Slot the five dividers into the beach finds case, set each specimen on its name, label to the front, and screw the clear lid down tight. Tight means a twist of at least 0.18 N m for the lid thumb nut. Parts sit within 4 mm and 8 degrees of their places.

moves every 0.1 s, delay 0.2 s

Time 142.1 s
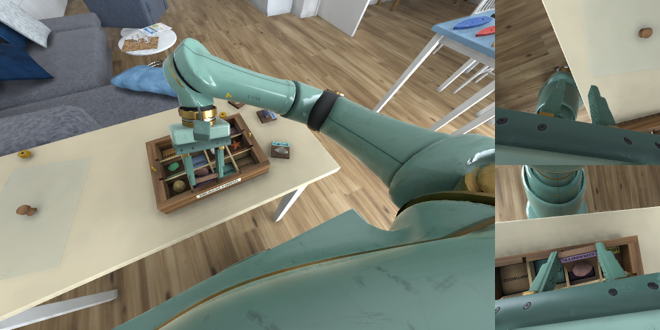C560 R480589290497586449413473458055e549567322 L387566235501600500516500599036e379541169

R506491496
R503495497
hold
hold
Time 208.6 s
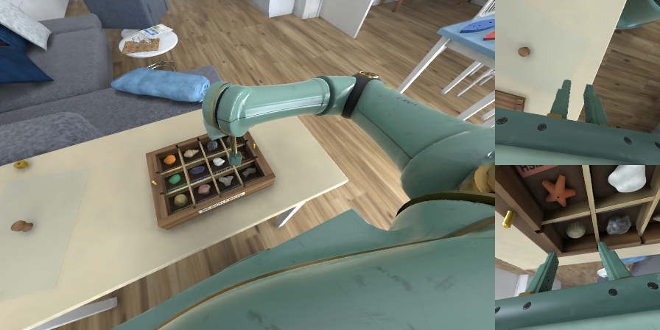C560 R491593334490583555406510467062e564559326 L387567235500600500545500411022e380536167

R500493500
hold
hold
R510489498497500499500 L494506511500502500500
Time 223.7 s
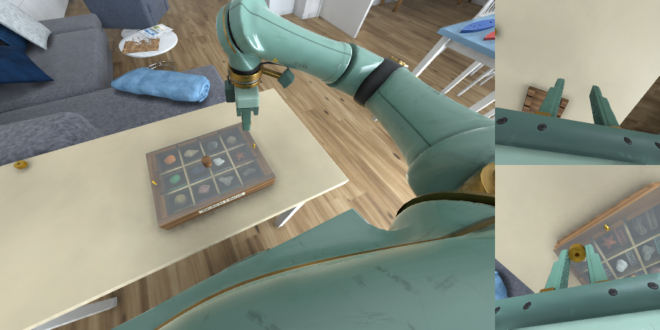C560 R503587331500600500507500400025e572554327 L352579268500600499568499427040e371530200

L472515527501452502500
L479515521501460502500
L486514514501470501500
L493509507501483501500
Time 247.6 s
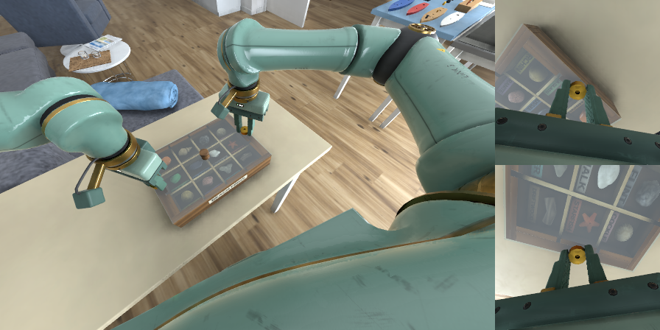C560 R502595331500600501417500556023e574539328 L449594289500600500414500551023e389520252

R501501497499558501500 L501500500500557500500
R501501498499558500500 L501500500500558500500
R501501498499558500500 L501500500500558500500
R501501498499559500500 L502500500500558500500
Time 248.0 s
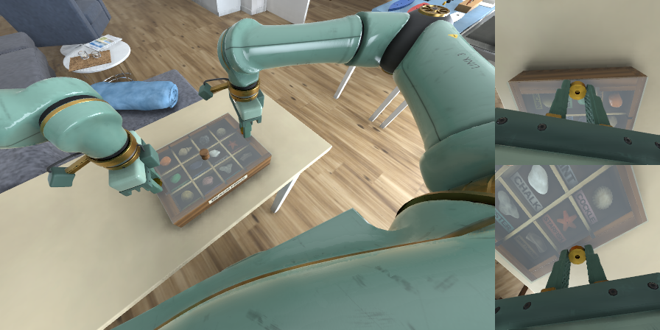C560 R502595331500600501488499599023e574534328 L449594289500600500481500598023e391515252

R502502498500559500500 L502500500500558500500
R502502498500558500500 L502500500500558500500
R502502498500558500500 L501500500500558501500
R502502498500559500500 L501500500500558501500
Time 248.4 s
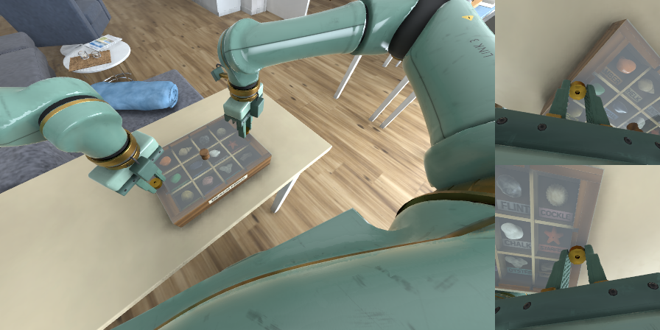C560 R502595331500600500566500575023e573527328 L449594289500600500561500579023e392512252

R502502498500558500500 L501500500500558500500
R502502498500555500500 L501500500500554500500
R503502498500535500500 L501500500500534500500
R503502498500514500500 L501500500500513500500
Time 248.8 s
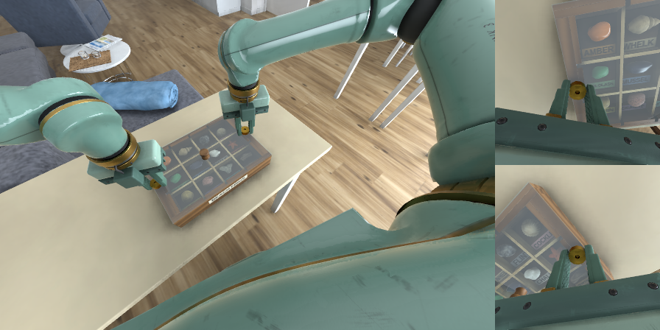C560 R502595331500600500600500501023e572521327 L449594289500600500600500507023e393510252

hold
hold
R503502498499500499514 L501500500500500500515
R503502498499500499513 L501500500500500500513
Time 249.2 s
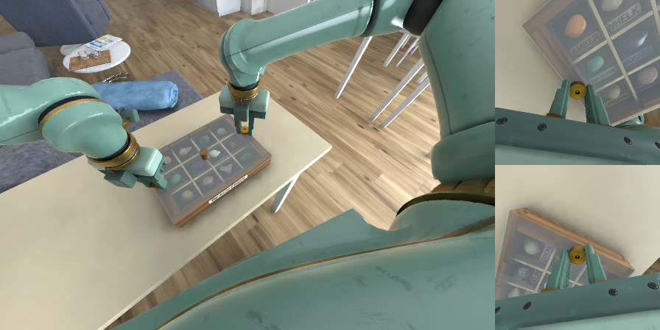C560 R502595331499600501598501479023e572520327 L449594289500600500599500486023e394509252

R502501499
hold
R500499500500496500500 L500500499500496500500
R500500500500476500500 L500500499500476500500
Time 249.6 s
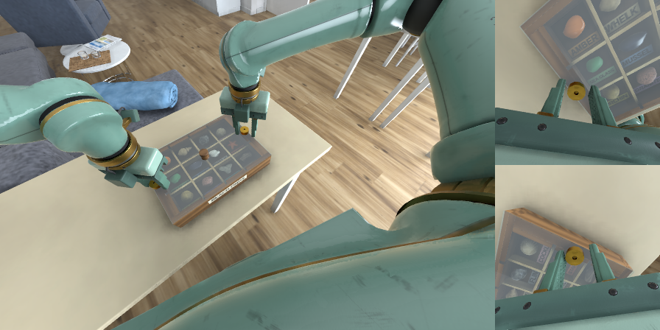C560 R502595331500600500598500479036e571520327 L449594289500600500599500486036e393509252

R500500499500455500500 L501499499500455500500
R500500499500444500500 L500499499500444500500e499504500
R500499500500442500500 L500500500500442500500
R500499500500442500500 L500500500500442500500
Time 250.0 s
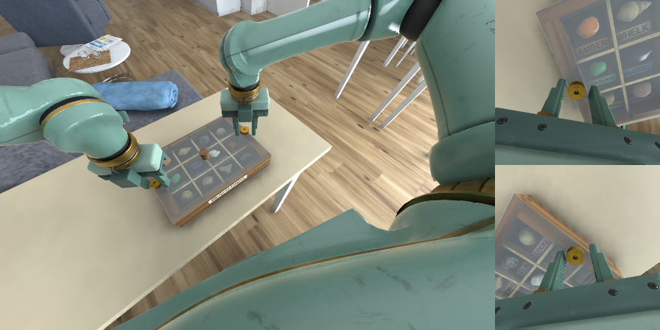C560 R502595331500600500597500523036e573524328 L450594289500600500596500529036e393511252

R500500500500443500500 L500500499500443500500
R500500499500443500500 L500500499500443500500
R500500499500443500500 L500500500501443500500
R500500499500442500500 L500500500501442500500
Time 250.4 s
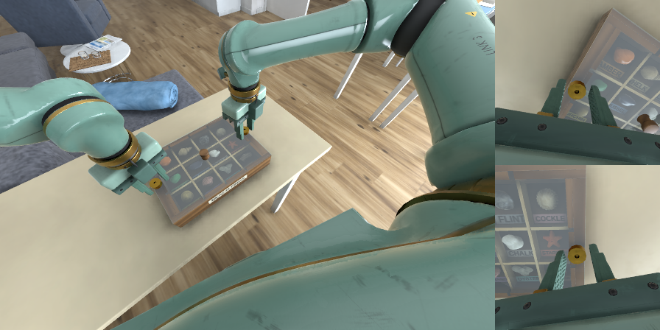C560 R502595331500600500548500588036e574531328 L449595289500600500542500591036e392514252

R500500500500442499500 L500499499500442500500e498506500
R500499500500442499500 L500499499500442500500
R499499500500443500500 L500499500500442500500
R499499500500443500500 L500500500501442500500
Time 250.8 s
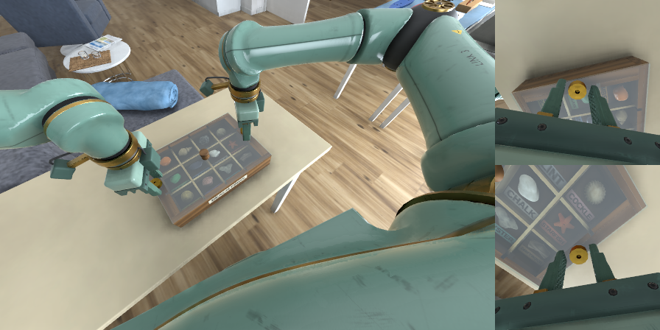C560 R502595331500600500465500594036e574536328 L449594289500600500459500591036e390517252

R500500499500443500500 L500500499501443500500
R500500499500442500500 L500500499500443500500
R500500500500442500500 L501500499500442500500
R500499500500443500500e498518498 L501500500500443500500
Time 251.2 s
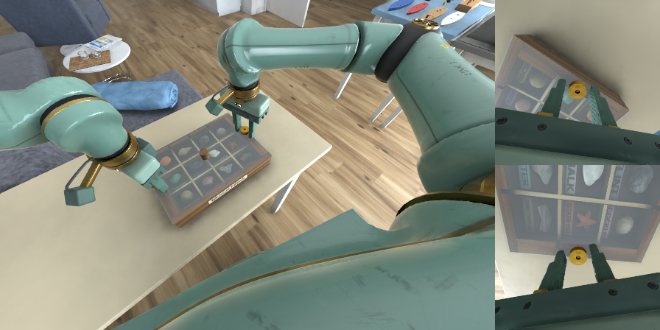C560 R502595331500600500407500537036e574542328 L449594289500600500405500530036e389522251

R500499499501443500500 L500500500500443500500
R500500499501442500500 L500500499501442500500e498509499
R500500500500442500500 L500500499501442500500
R500499500500442499500 L500499499500442500500
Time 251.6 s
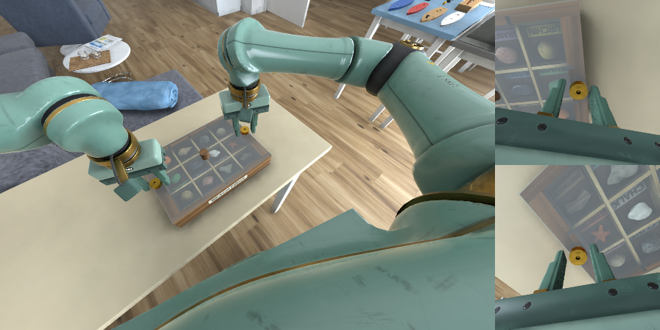C560 R502595331500600500411500455036e574550327 L449594289500600500414500449036e388527251

R499499499500442500500 L500500500500442500500
R499500499501443500500 L500500500500443500500
R500500500501443500500e495519495 L501500500500443500500
R500499500500443499500 L501500499500443500500
